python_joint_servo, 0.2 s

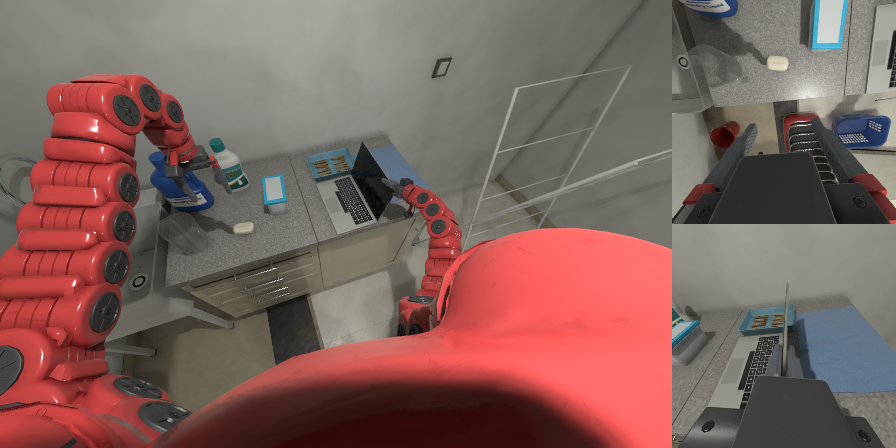R joints 21 8 19 19 80 -17 -32, 688 -419 1054, 91 12 -40, 2 -97 -25, 5. L joints 49 35 -31 5 16 -39 20, 654 169 1234, 0 0 -100, 0 -100 0, 80. Torso joints 852. Camera 151 -23 1706, 52 -18 -83, -33 -95 0
right.servo_j([0.364, 0.133, 0.333, 0.338, 1.398, -0.297, -0.566])
right.gripper.move(0.005)
left.servo_j([0.852, 0.614, -0.538, 0.095, 0.271, -0.689, 0.340])
left.gripper.move(0.080)
torso.move(0.852)

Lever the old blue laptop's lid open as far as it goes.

right.servo_j([0.479, 0.180, 0.267, 0.270, 1.497, -0.343, -0.690])
right.gripper.move(0.003)
left.servo_j([0.851, 0.614, -0.537, 0.095, 0.272, -0.690, 0.340])
